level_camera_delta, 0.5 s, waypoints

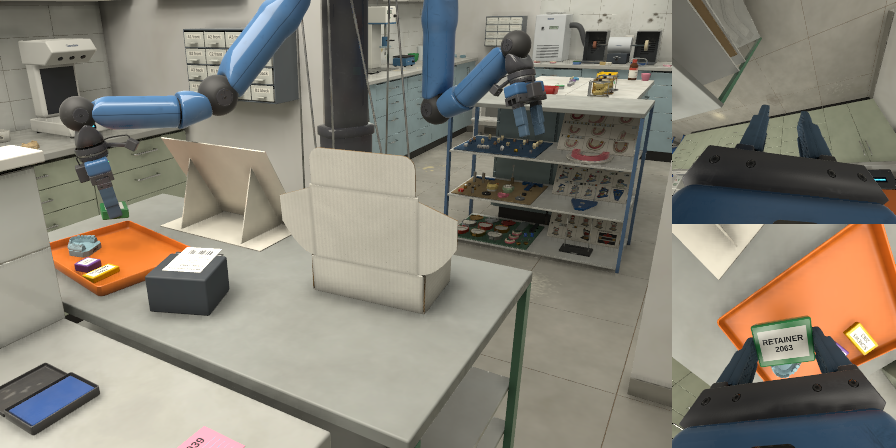R -529 419 1265, 15 99 7, 43 0 -90, 74. L 498 301 1464, 16 93 -34, 90 0 44, 41. Base. Camera 526, -1 35 94, 100 2 0

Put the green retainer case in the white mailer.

R561415397477480521490 L500500500500500500500 B500500500
